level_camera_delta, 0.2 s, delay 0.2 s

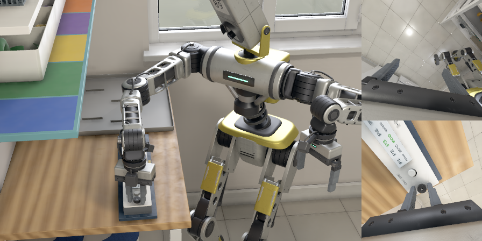R -137 1011 1265, 0 100 1, 97 0 -23, 29. L 366 876 1193, 0 100 0, -52 0 85, 110. Base. Camera 1075, 0 51 86, 100 1 0

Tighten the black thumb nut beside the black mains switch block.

R501500500500500500492 L500500500 B500500500
